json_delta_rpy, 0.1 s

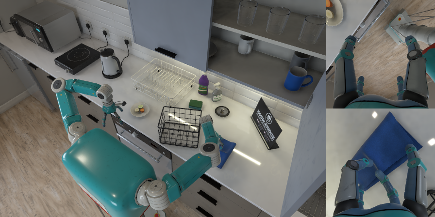R 578 -279 41, 1 -42 -91, -1 91 -42, 11, tips 0 -31 122, 73 0 123, 0 -7 111, -73 0 123. L 271 277 244, 0 0 -100, 0 -100 0, 126, tips 0 73 123, 73 0 123, 0 -73 123, -73 0 123. Camera -227 -596 1326, 50 46 -74, 62 -78 -6

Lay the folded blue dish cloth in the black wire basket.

{"right": {"position": {"x": -0.1, "y": 6.7, "z": 2.6}, "rotation": {"roll": 3.5, "pitch": -0.1, "yaw": 0.0}}}
